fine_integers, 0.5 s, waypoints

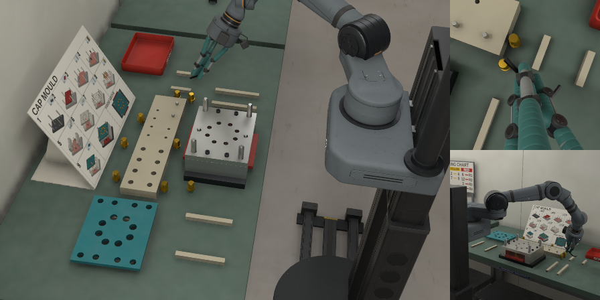R 570 -370 88, 45 31 -84, 83 -49 26, 12. Base. Camera 275 1214 1304, 9 -71 -70, -99 -16 4
57021,-36969,8813,-25401,-15700,-8833,1151,0,0,0

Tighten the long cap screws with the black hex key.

60661,-40812,5608,-23056,-23596,-8281,0,1,-9,-1
